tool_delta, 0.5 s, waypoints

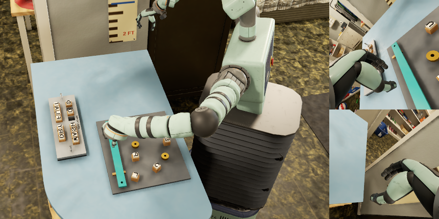R -1 1145 1628, 0 100 -1, -95 0 31, 47, tips 12 10 104, 17 70 105, 4 69 105. L -109 1203 982, 0 100 -1, 48 0 -88, 34, tips 13 -16 105, 17 -63 105, 3 -63 105. Base. Camera 1308, 5 72 69, 100 -8 0

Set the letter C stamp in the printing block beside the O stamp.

R500500500500500500499t500500500i500499500m500500500 L555558500499501565501t500500500i500500500m500500500 B500500500
